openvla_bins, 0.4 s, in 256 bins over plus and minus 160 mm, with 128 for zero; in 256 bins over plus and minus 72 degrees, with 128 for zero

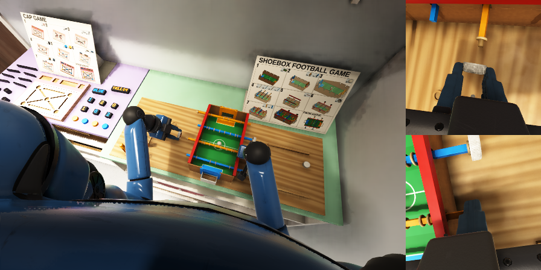R 191 85 778, 11 13 99, 95 26 -14, 0. L -118 -4 815, 55 27 79, -28 95 -13, 29. Base. Camera 794, 0 -48 -88

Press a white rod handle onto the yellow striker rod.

128 128 128 128 128 128 0 142 135 131 128 128 128 0 128 128 128
